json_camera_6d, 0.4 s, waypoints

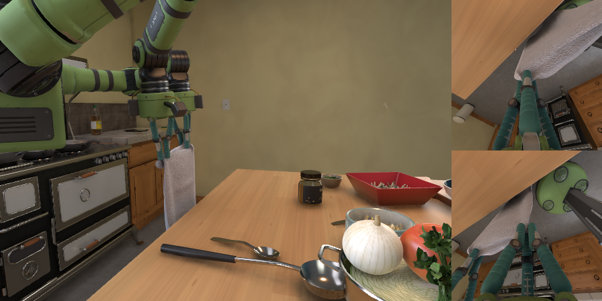R -152 9 705, 6 97 24, -27 25 -93, 7. L -115 -18 842, 10 98 15, -51 18 -84, 7. Camera 271, 0 -99 -15
{"right": {"position": [-0.152, 0.009, 0.705], "rotation": [0.962, 0.009, -0.273, -0.267, 0.245, -0.932], "gripper": 0.007}, "left": {"position": [-0.115, -0.018, 0.842], "rotation": [0.855, -0.007, -0.518, -0.509, 0.178, -0.842], "gripper": 0.007}}

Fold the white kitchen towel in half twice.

{"right": {"position": [-0.152, 0.009, 0.704], "rotation": [0.962, 0.011, -0.273, -0.268, 0.243, -0.932], "gripper": 0.004}, "left": {"position": [-0.115, -0.018, 0.842], "rotation": [0.855, -0.005, -0.518, -0.509, 0.179, -0.842], "gripper": 0.004}}
